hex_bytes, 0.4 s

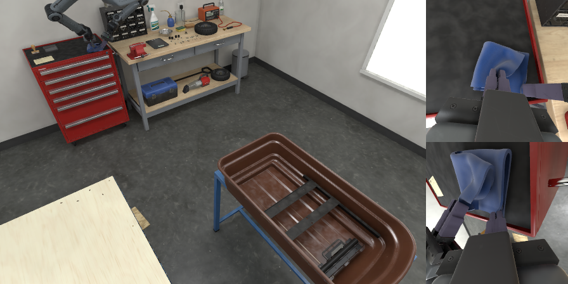R -1015 1056 2453, -56 77 -31, 64 64 43, 2. L -1100 1026 2433, -25 74 63, 93 0 37, 7. Base. Camera 2049, 0 68 74, 100 0 0

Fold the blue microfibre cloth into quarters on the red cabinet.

7B97FF89180185385CFFF800800800800800800F02800800800
